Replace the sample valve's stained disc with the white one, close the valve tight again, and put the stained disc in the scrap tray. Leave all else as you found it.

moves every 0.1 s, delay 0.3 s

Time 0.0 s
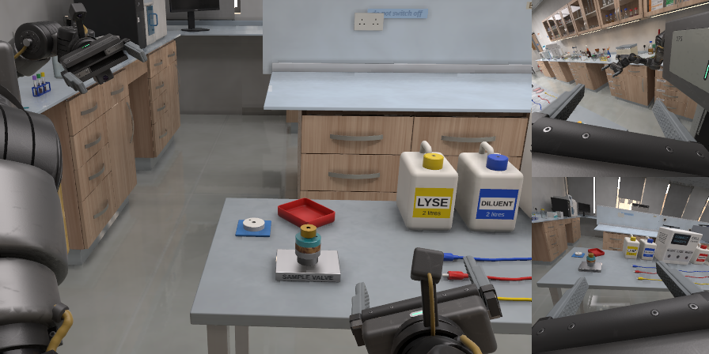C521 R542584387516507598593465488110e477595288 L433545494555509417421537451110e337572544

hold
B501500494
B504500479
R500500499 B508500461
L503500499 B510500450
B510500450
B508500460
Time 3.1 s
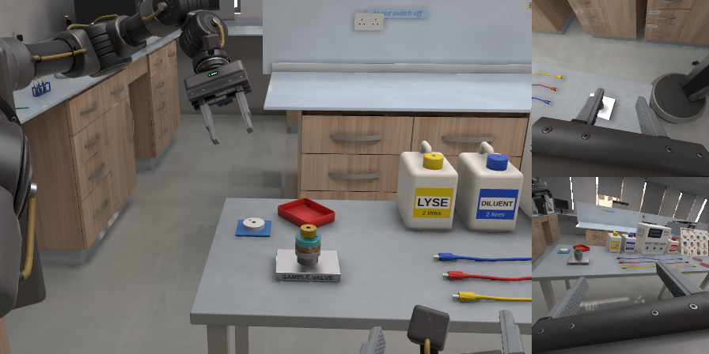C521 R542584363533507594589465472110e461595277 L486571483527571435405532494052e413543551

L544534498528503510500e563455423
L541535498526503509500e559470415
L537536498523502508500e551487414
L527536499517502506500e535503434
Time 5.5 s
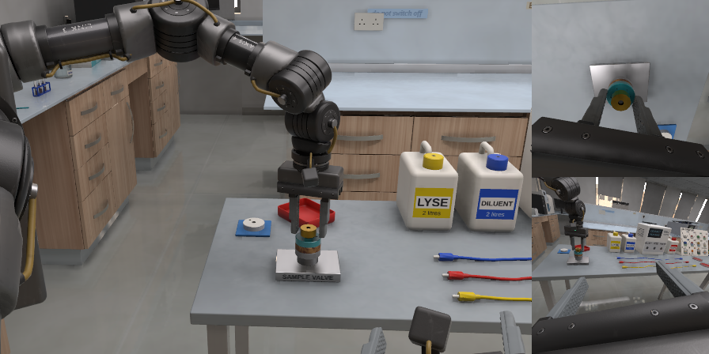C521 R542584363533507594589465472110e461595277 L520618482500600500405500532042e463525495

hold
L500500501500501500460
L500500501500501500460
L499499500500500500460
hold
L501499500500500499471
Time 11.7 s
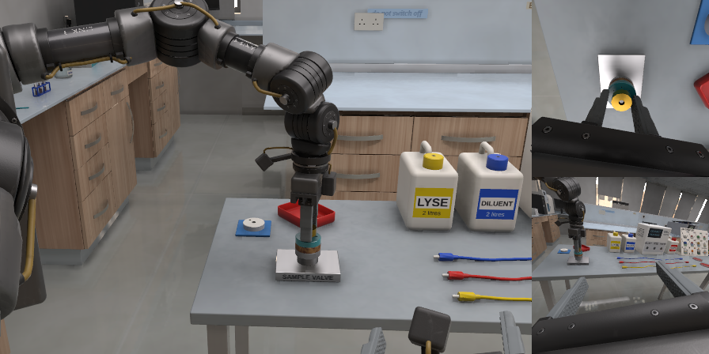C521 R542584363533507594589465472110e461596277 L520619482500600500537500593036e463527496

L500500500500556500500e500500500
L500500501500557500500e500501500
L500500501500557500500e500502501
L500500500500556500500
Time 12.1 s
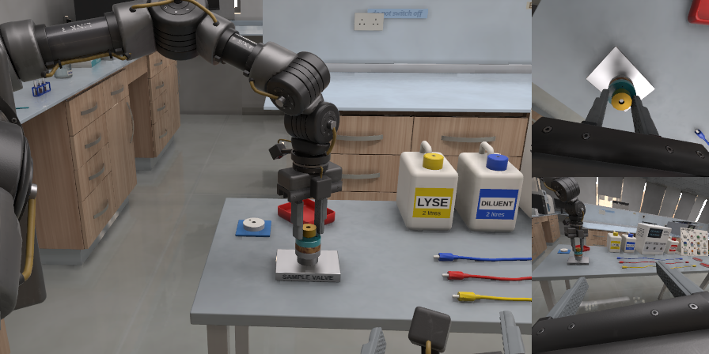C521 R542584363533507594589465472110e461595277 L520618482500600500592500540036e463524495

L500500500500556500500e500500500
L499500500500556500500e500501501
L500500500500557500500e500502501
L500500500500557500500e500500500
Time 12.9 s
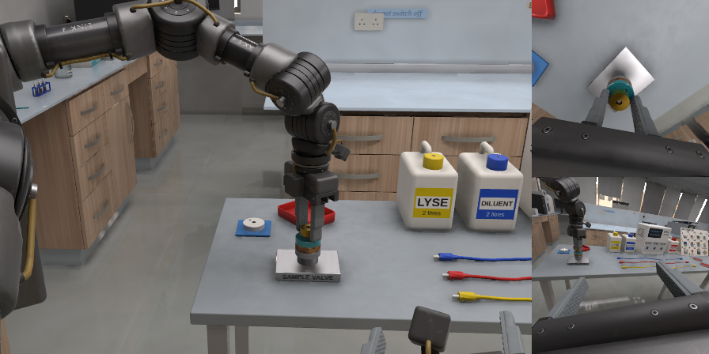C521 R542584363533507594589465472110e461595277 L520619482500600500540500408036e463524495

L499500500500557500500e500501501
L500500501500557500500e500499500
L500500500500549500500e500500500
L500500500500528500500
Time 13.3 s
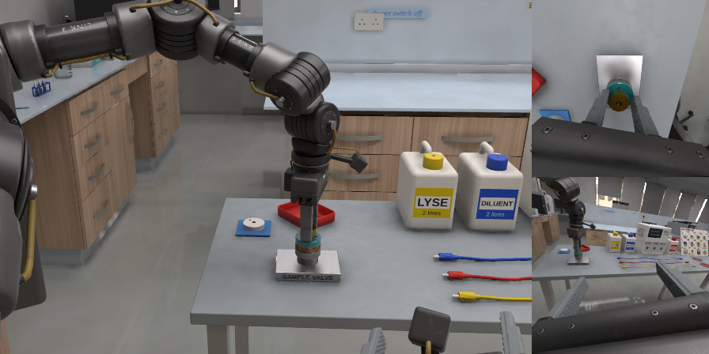C521 R542584363533507594589465472110e461596277 L520619482500600500464500407036e463524495

hold
hold
hold
L499499500500500500464
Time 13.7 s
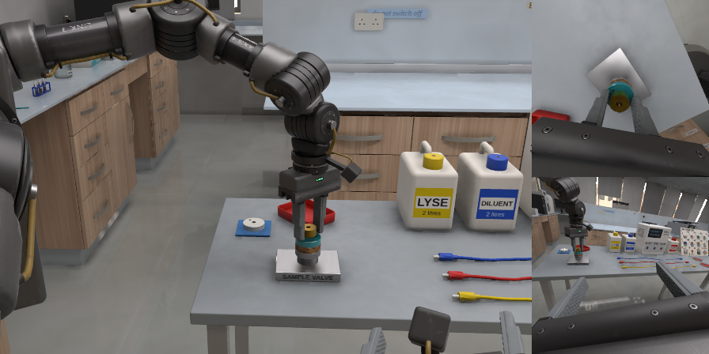C521 R542584363533507594589465472110e461596277 L520619482500600500421500439036e463524495

hold
L500500500
hold
L499500500499492500500
L499500500499472500500
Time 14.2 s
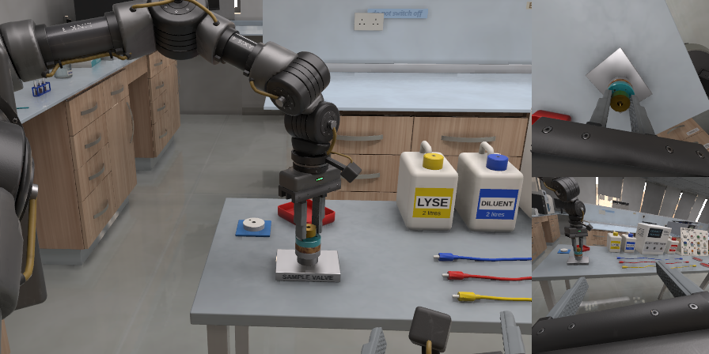C521 R542584363533507594589465472110e461596277 L520618482500600501420501439029e463524495

L499500500500453500500
L499500500500444500500
L499500500499443500500
L499500499499443500500
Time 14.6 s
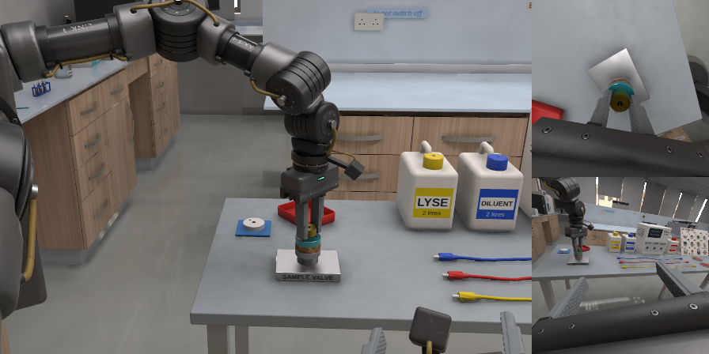C521 R542584363533507594589465472110e461596277 L520618482500600500437500423028e463525496

L499500499500442500500e500509503
L499500499499442500500e500503501
L499500499499443500500e500501500
L499500498499443500500e500501500
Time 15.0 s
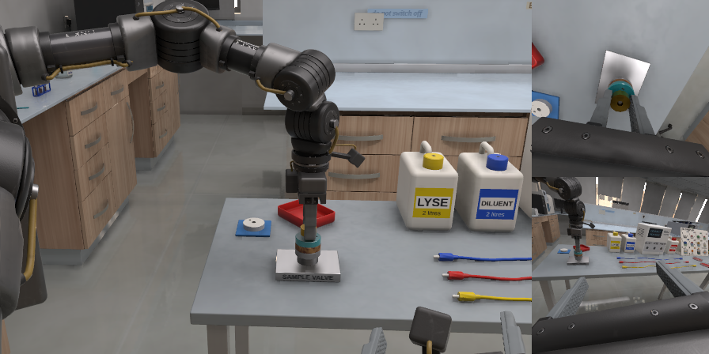C521 R542584363533507594589465472110e461596277 L520618482500600500500500400028e463530497

L499500498499443500500e500500500
L499500498499443500500e500499500
L499500498500443500500e500500500
L499500498500443500500e500501500
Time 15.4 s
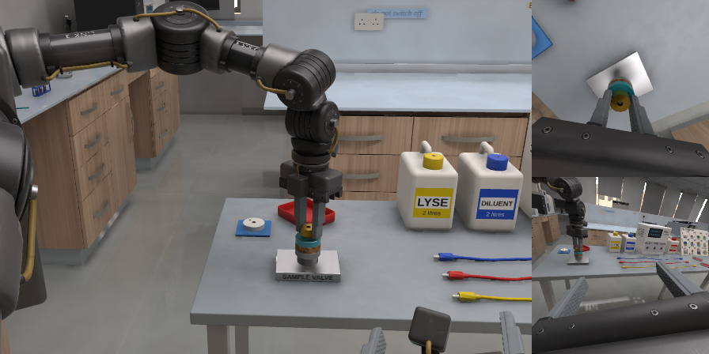C521 R542584363533507594589465472110e461596277 L520618483500600500571500430028e463531497

L500500498500443500500e500500500
L500500498500443500500e500500500
L500500498500443500500e500500500
L500500498500443500500e500500500
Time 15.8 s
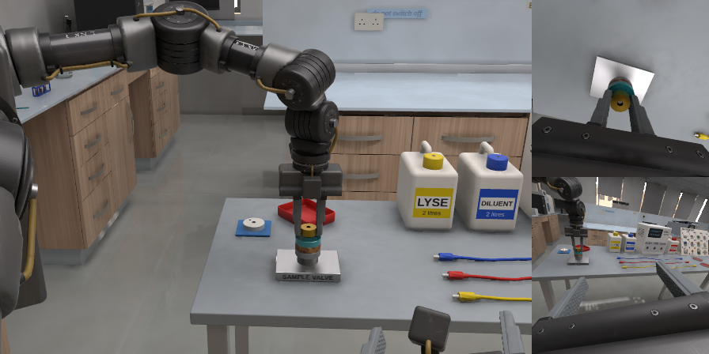C521 R542584363533507594589465472110e461596277 L520618483500600500600500501028e463531498

L501500498500443500500e500499500
L501500499500443500500e500500500
L501500499500443500500e500500500
L501500499500442500500e500500500
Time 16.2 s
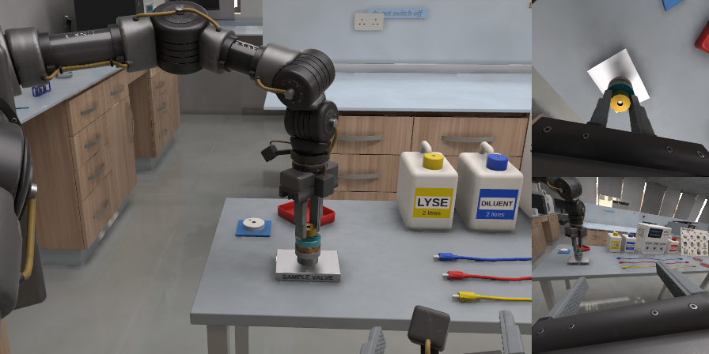C521 R542584363533507594589465472110e461596277 L519618483500600500563500578028e463531498

L501500499500443500500
L501500500500443500500e500506502
L501500500500451500500
L501500500500470500500
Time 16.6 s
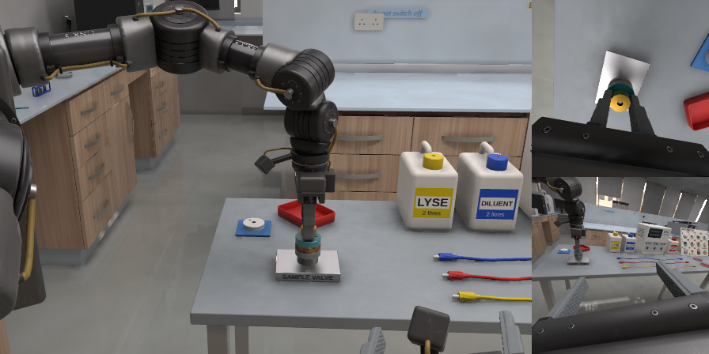C521 R542584363533507594589465472110e461596277 L519618482500600500490500599028e463531498

hold
hold
hold
L501500501500500500514
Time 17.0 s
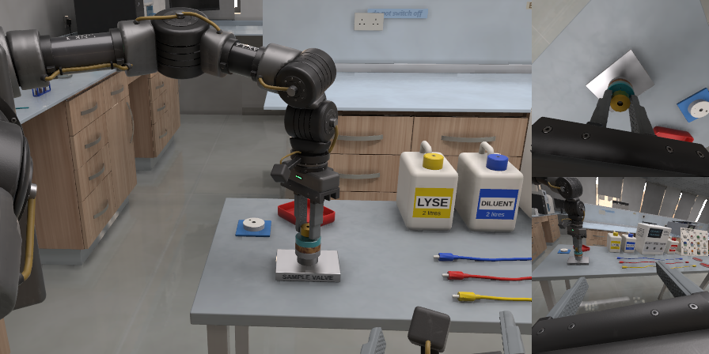C521 R542584363533507594589465472110e461595277 L519618482500600500440500580028e463533498

L501500501500500500508
hold
hold
hold
hold
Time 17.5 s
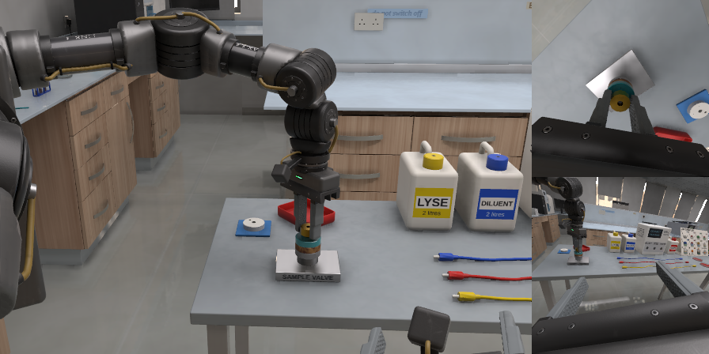C521 R542584363533507594589465472110e461595277 L520618482500600500439500579037e463533498

hold
hold
L500500500500508500500
L500500500500528500500
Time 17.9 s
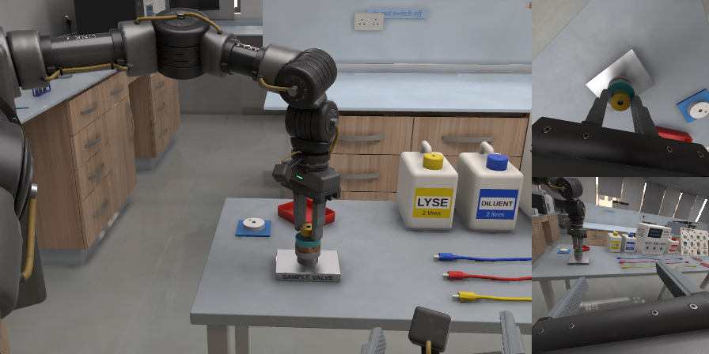C521 R542584363533507594589465472110e461595277 L520618482500600500439500579036e463533498

L500500500500546500500
L500499500500555499500e499487499
L500499500500557499500
L499500500500557500500
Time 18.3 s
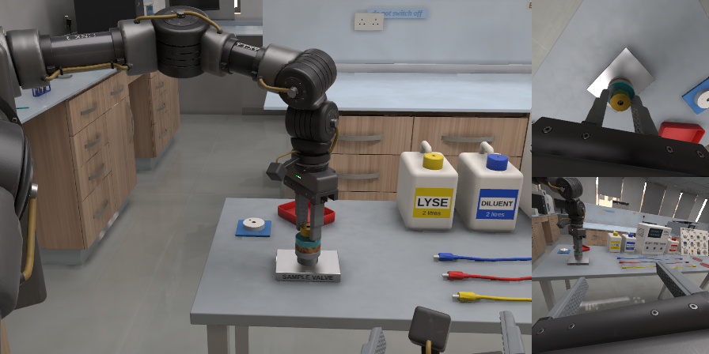C521 R542584363533507594589465472110e461595277 L520618482500600500460500592036e463533498

L500500500500557500500e500485494
L500500500500556500500
L500499500500557500500e499490497
L499500500500556500500e500498499
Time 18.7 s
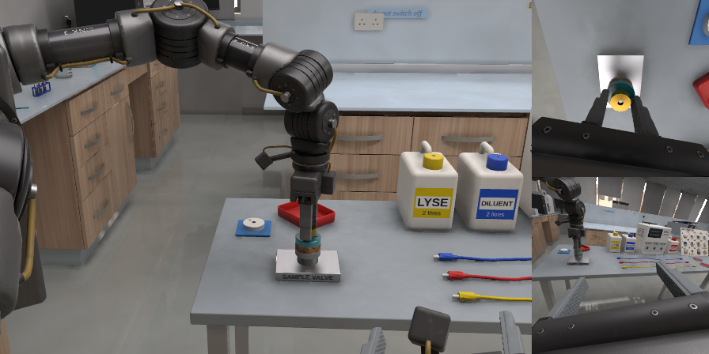C521 R542584363533507594589465472110e461596277 L520618482500600500536500593036e463528497

L500500500500556500500e500501500
L500500500500556500500
L500500500500557500500e500499499
L500499500500557500500e500500500
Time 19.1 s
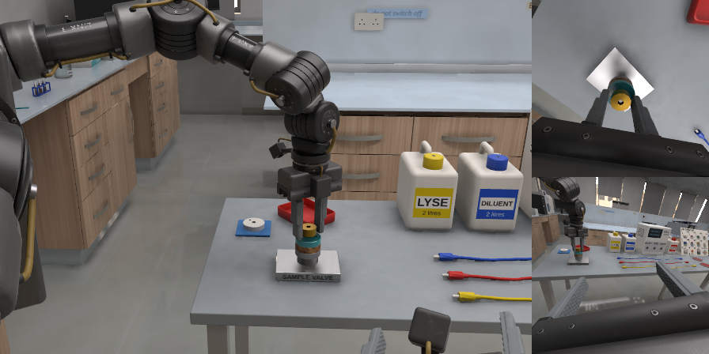C521 R542584363533507594589465472110e461596277 L520618482500600500592500540036e463524495

L500500500500556500500e499501502
L500500501500556500500e500502501
L499500500500556500500
L500500500500557500500e499499501
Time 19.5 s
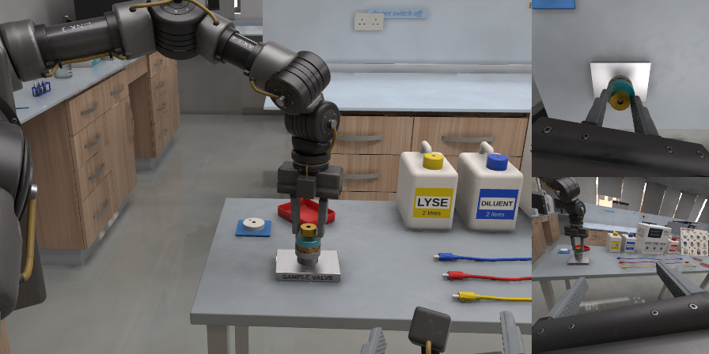C521 R542584363533507594589465472110e461595277 L520618482500600500593500463036e463524495

L500500500500557500500e499501502
L500500500500556500500e500502501
L500500500500557500500
L500500500500556500500e500500500
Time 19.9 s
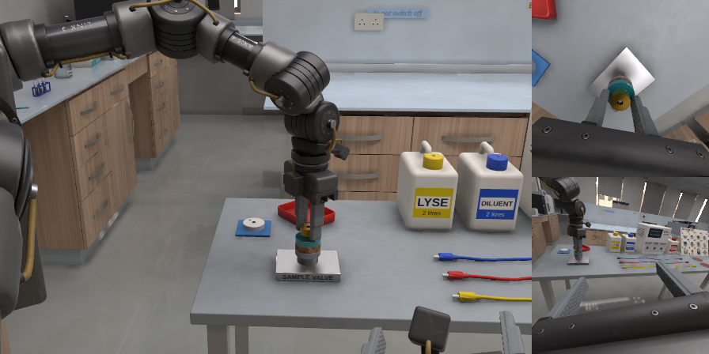C521 R542584363533507594589465472110e461596277 L520618482500600500540500408036e463523495

L500499500500556500500e499502503
L500500500499557500500e499502503
L499500501500549500500
L499500501500529500500
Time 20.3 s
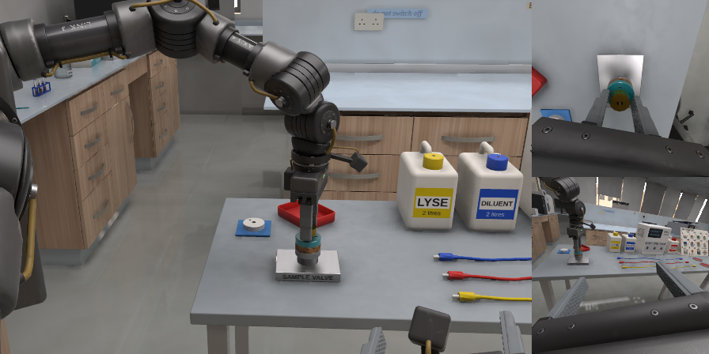C521 R542584363533507594589465472110e461595277 L520618482500600500464500407036e463523495

hold
hold
hold
L500500500500500500464
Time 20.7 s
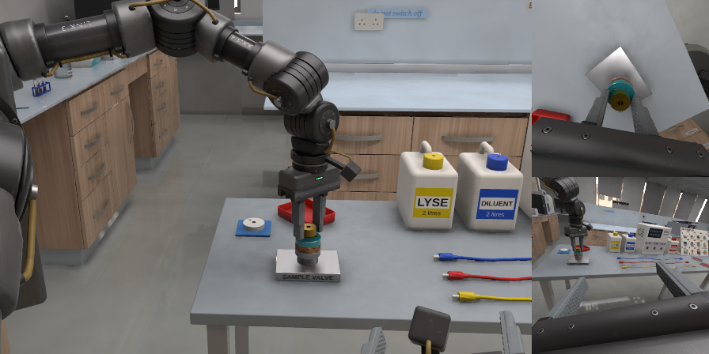C521 R542584363533507594589465472110e461596277 L520618482500600500420500440036e463522495

hold
hold
hold
L500500500500498500500
L500500500500482500500
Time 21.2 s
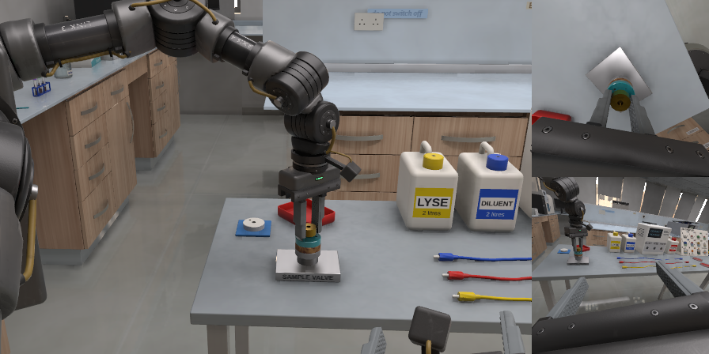C521 R542584363533507594589465472110e461596277 L520618482500600500420500440029e463522495

L500500500500461500500
L500500500500448500500
L500500500500444500500
L500500500500443500500
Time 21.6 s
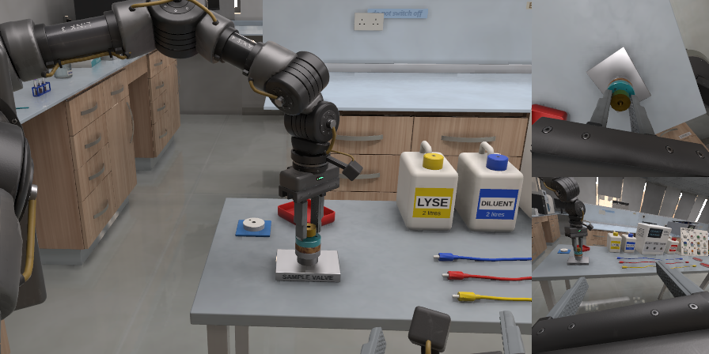C521 R542584363533507594589465472110e461596277 L520618482500600500431500428028e463523495

L500500500500443500500
L500500500500443500500e500508503
L500500500500443500500e500502501
L500500500500443500500e500500500
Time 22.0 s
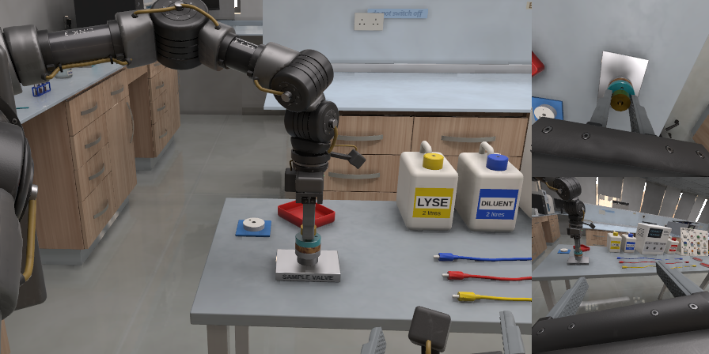C521 R542584363533507594589465472110e461596277 L520618482500600500501500400028e463528497

L500500500500444500500e500501500
L500500500500444500500e500501500
L500500500500443500500e500500500
L500500500500443500500e500500500
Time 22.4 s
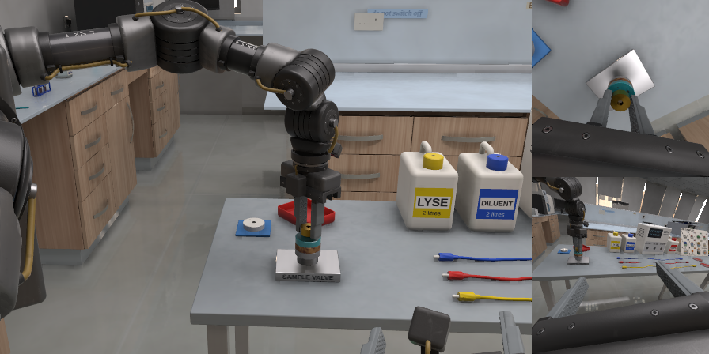C521 R542584363533507594589465472110e461595277 L520618483500600500564500423028e463530497

L500500500500443500500e500500500
L500500500500443500500e500499500
L500500500500443500500
L500500500500443500500e500501500
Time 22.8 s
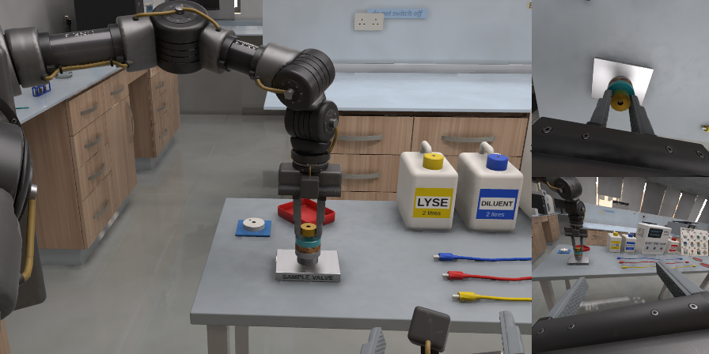C521 R542584363533507594589465472110e461596277 L520618483500600500600500501028e463530498

L500500500500444500500e500498499
L500500500500443500500e500497499
L500500500500443500500e500500500
L500500500500443500500e500500500
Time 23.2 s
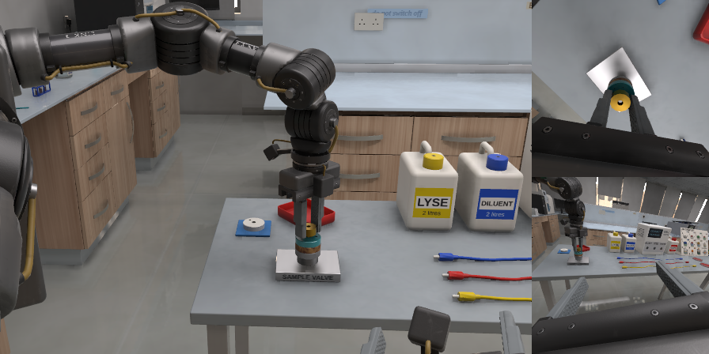C521 R542584363533507594589465472110e461595277 L520618483500600500570500571028e463531498

L500500500500444500500
L500500500500444500500e500503501
L500500500500444500500
L500500500500461500500
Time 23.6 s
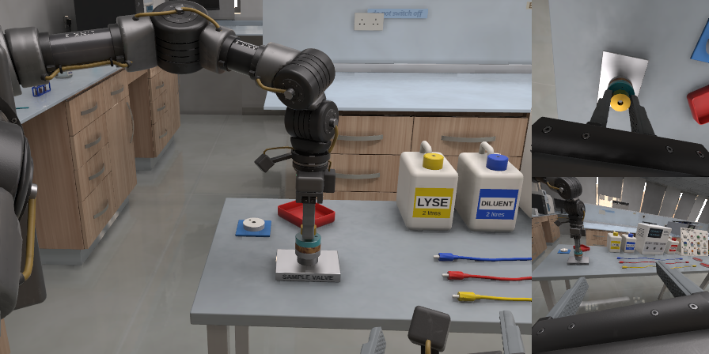C521 R542584363533507594589465472110e461595277 L520618482500600500500500600028e463530498

L500500500500482500500
hold
hold
L500500500500500500515
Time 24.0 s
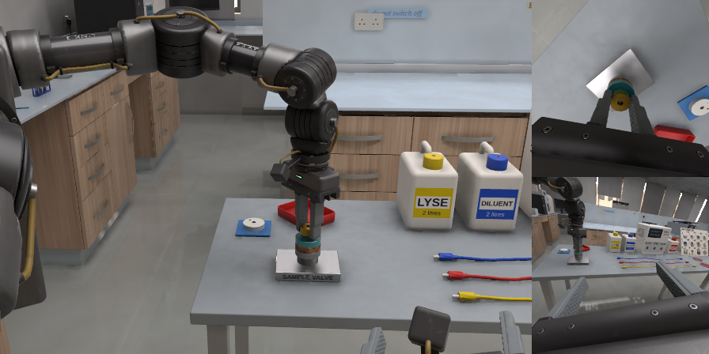C521 R542584363533507594589465472110e461595277 L520618482500600500441500580028e463533498

L500500500500500500508
hold
hold
L500500500500502500500
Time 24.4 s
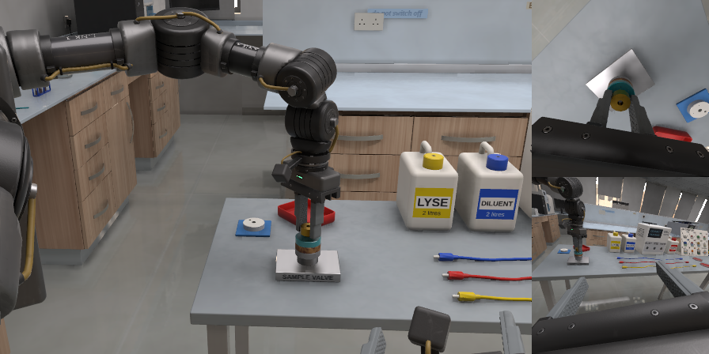C521 R542584363533507594589465472110e461595277 L520618482500600500439500579031e463533498

L500500500500519500500e500493498
L500499500500541500500
L499499500500556500500
L499499500500560500500
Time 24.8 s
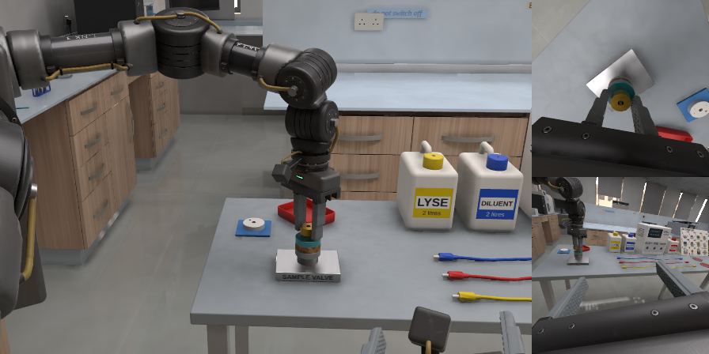C521 R542584363533507594589465472110e461595277 L520618482500600500442500581036e463533498

L500500501500560500500e499484496
L500500500500561500500
L500500500500560500500
L500499500500560500500e499494499
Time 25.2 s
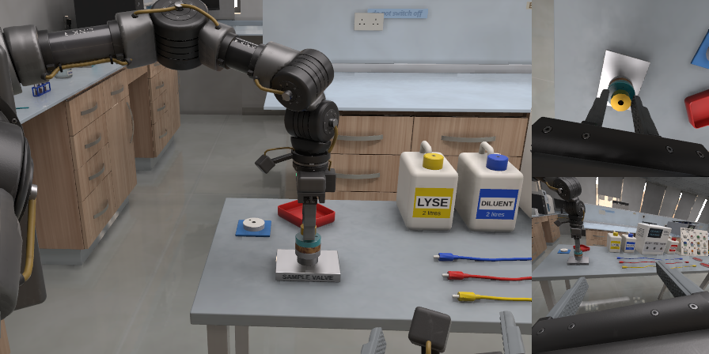C521 R542584363533507594589465472110e461596277 L520618482500600500513500599036e463529497

L500499501500560500500
L499500500500560500500e500501501
L499500500500561500500e499502503
L500500500500561500500
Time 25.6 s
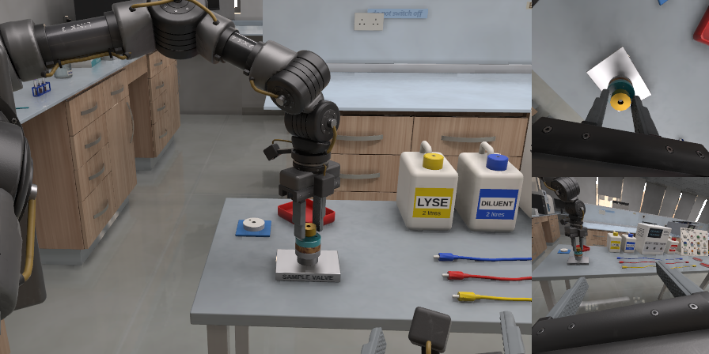C521 R542584363533507594589465472110e461596277 L520618482500600500582500557036e463523495

L500500501500560500500e500500500
L500500500500560500500e500502501
L500500500500560500500e500502501
L500500500500561500500e499499501
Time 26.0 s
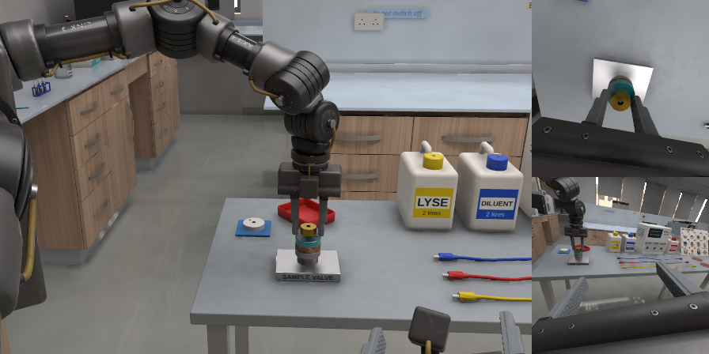C521 R542584363533507594589465472110e461596277 L520618482500600500599500487036e463523495

L500500500500561500500e500500500
L500500500500561500500e500500500
L500500500500560500500e500500500
L500500500500559500500e500500500
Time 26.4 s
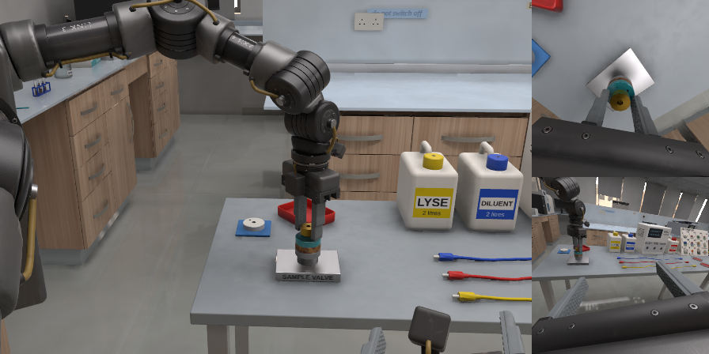C521 R542584363533507594589465472110e461596277 L520618482500600500548500412036e463524495

L500500500500542500500
L499500500500519500500
hold
hold
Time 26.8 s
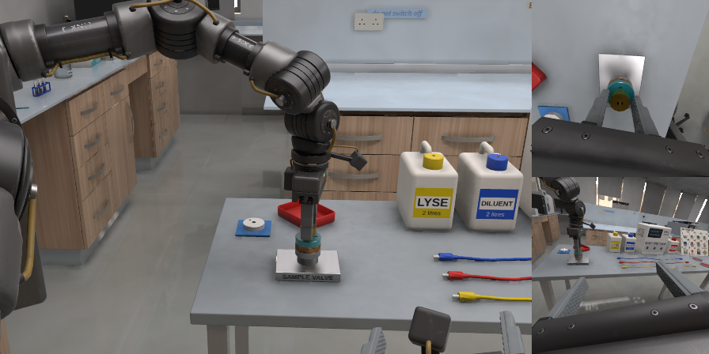C521 R542584363533507594589465472110e461595277 L520618482500600500470500405036e463524495

L500499501499500500500
hold
L500500500500500500500
L500500500500500500464
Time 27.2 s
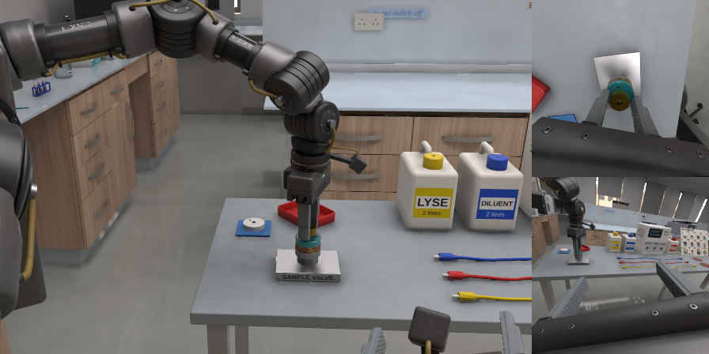C521 R542584363533507594589465472110e461595277 L520618482500600500462500408036e463523495

hold
hold
hold
hold
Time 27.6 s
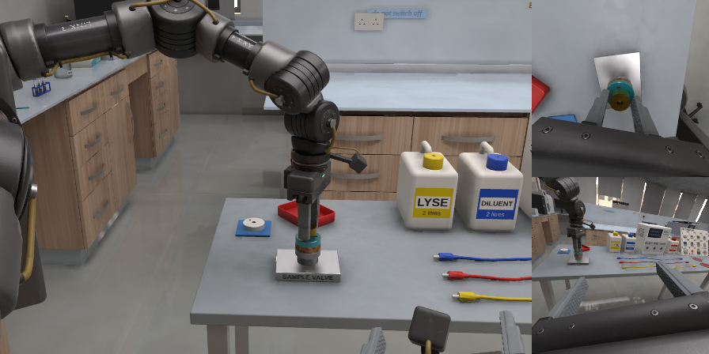C521 R542584363533507594589465472110e461595277 L520618482500600500461500408036e463523495

hold
L500500500500492500500
L500500500500472500500
L500500500500454500500
L500500500500446500500
L500500500500445500500
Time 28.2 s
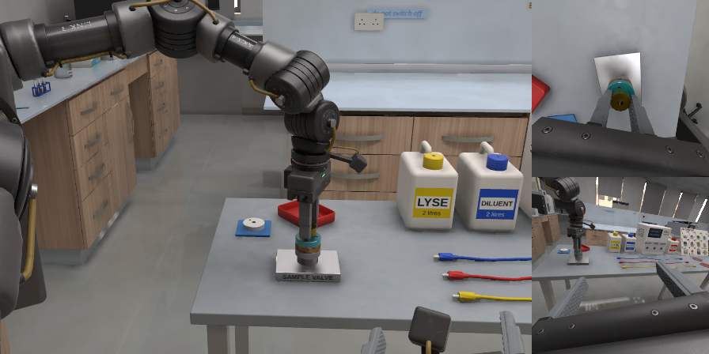C521 R542584363533507594589465472110e461595277 L520618482500600500464500407028e463523495

L500499500500445500500
L500499500500444500500e501508500
L500499500500445500500e500503501
L500499500500445500500e500500500
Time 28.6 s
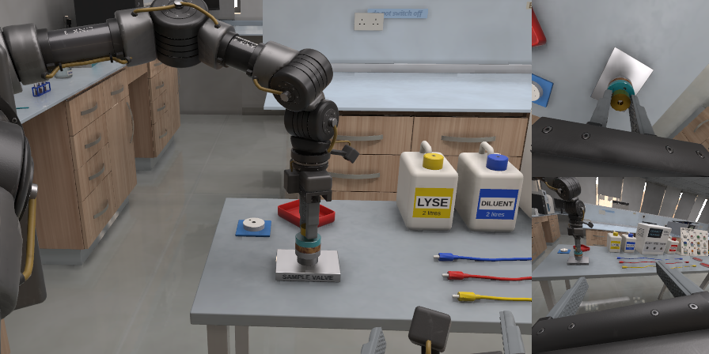C521 R542584363533507594589465472110e461595277 L520618482500600500522500402028e463528497

L500499500500445500500e501498497
L500499500500445500500
L500499500500445500500e500500500
L500499500500444500500e500498499
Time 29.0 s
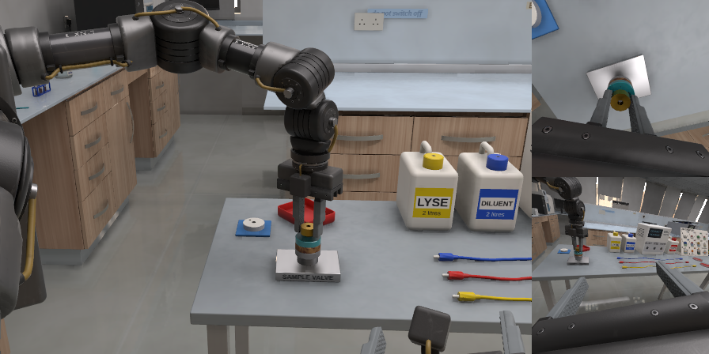C521 R542584363533507594589465472110e461595277 L520618482500600500589500454028e463530498

L500499500500444500500e500497499
L500498500500445500500e500500500
L500498500499445500500e500499500
L500498500499445500500e500497499
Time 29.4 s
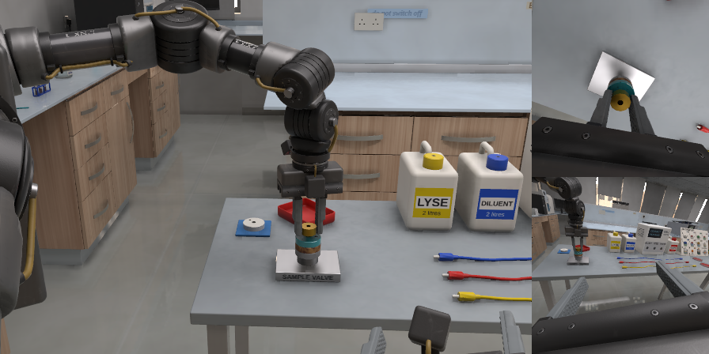C521 R542584363533507594589465472110e461595277 L520618482500600500596500528028e463530498

L500498500500445500500e500498499
L500498500500445500500e500500500
L500498500499444500500e500499500
L500498500500445500500
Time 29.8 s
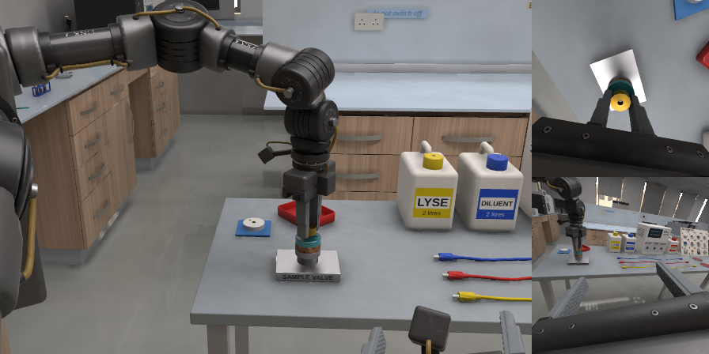C521 R542584363533507594589465472110e461595277 L520618482500600500558500582028e463530498

L500498500500445500500
L500498500499453500500e500508502
L499500500499472500500
L500500500500490500500
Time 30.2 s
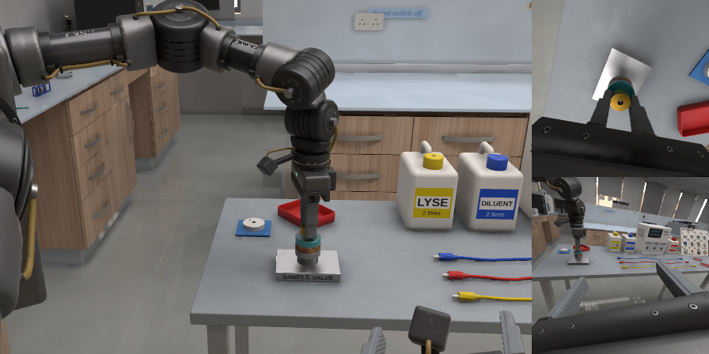C521 R542584363533507594589465472110e461596277 L520618482500600500475500597028e463530498

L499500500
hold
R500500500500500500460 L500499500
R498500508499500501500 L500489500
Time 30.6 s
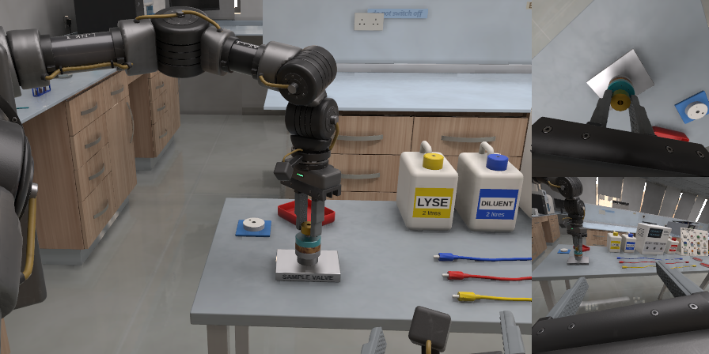C521 R542584363533507594589465472110e461595277 L520617482500600500437500577028e463533498

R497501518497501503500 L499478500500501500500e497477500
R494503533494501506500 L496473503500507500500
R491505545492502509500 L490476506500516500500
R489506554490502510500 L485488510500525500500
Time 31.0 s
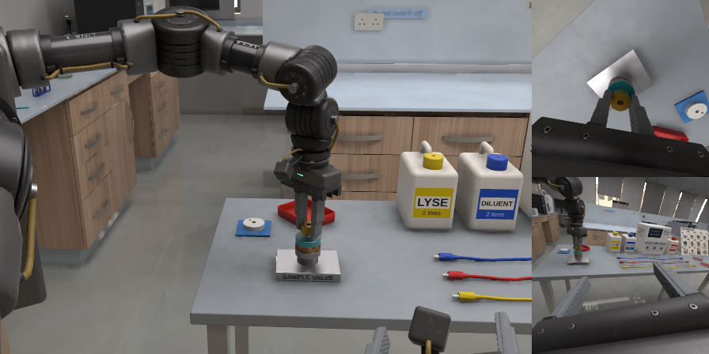C521 R542584364533508594589465472094e461595277 L520616482500600500437500577028e463532498

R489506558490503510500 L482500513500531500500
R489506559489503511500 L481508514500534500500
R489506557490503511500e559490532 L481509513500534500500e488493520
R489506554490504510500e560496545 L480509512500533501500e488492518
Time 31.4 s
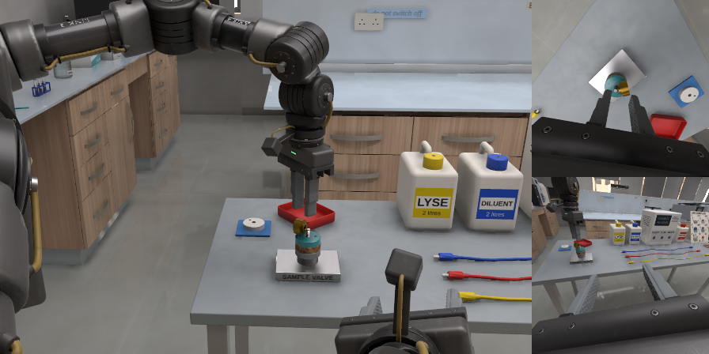C521 R539586380533520592592472473070e471594280 L517607484500600500453500588028e460522502

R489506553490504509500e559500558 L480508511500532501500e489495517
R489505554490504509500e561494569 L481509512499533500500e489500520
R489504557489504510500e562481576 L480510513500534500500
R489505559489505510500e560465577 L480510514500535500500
